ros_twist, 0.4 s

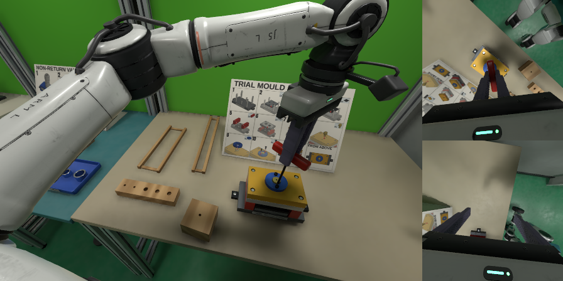R 480 -341 224, 0 0 -100, -99 -16 0, 128. L 472 -30 223, 0 0 -100, -85 53 0, 17. Base. Camera 149 32 503, 71 29 -64, 38 -93 0

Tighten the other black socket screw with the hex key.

right_twist: {linear: {x: 0.000, y: 0.000, z: 0.000}, angular: {x: 0.00, y: 0.00, z: 0.00}}
right_gripper: {position: 0.128}
left_twist: {linear: {x: 0.047, y: 0.008, z: 0.000}, angular: {x: 0.01, y: -0.01, z: 2.00}}
left_gripper: {position: 0.000}
cmd_vel: {linear: {x: 0.000, y: 0.000}, angular: {z: 0.000}}
